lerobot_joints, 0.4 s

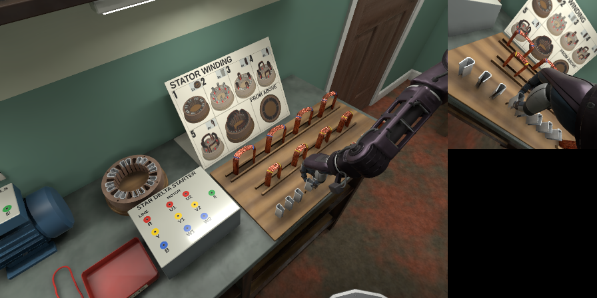R joints 96 14 -124 109 43 -65 111, 484 26 68, 0 0 -100, 100 8 0, 4, tips 12 27 104, 14 50 104, 5 37 54, -8 33 49, -18 33 44. Torso joints 660. Base. Camera 258 438 674, 57 -35 -74, -56 -83 -4
{"j1.pos": 96.1, "j2.pos": 14.2, "j3.pos": -123.6, "j4.pos": 108.9, "j5.pos": 43.2, "j6.pos": -64.8, "j7.pos": 110.6, "grip.pos": 5, "thumb_x.pos": 12.3, "thumb_y.pos": 26.8, "thumb_z.pos": 104.0, "index_x.pos": 13.8, "index_y.pos": 49.8, "index_z.pos": 104.5, "middle_x.pos": 5.5, "middle_y.pos": 36.7, "middle_z.pos": 54.2, "ring_x.pos": -7.9, "ring_y.pos": 33.4, "ring_z.pos": 49.1, "little_x.pos": -17.8, "little_y.pos": 33.1, "little_z.pos": 44.2, "t1.pos": 660.1, "forward.pos": 0.0, "left.pos": 0.0, "turn_left.pos": 0.0}

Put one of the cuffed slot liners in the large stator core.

{"j1.pos": 101.3, "j2.pos": 15.1, "j3.pos": -121.9, "j4.pos": 111.6, "j5.pos": 48.6, "j6.pos": -65.3, "j7.pos": 108.7, "grip.pos": 0, "thumb_x.pos": 14.2, "thumb_y.pos": 36.3, "thumb_z.pos": 101.2, "index_x.pos": 14.6, "index_y.pos": 43.9, "index_z.pos": 102.6, "middle_x.pos": 5.5, "middle_y.pos": 37.2, "middle_z.pos": 53.1, "ring_x.pos": -8.0, "ring_y.pos": 34.0, "ring_z.pos": 48.5, "little_x.pos": -17.8, "little_y.pos": 34.1, "little_z.pos": 43.3, "t1.pos": 658.4, "forward.pos": 0.0, "left.pos": 0.0, "turn_left.pos": 0.0}
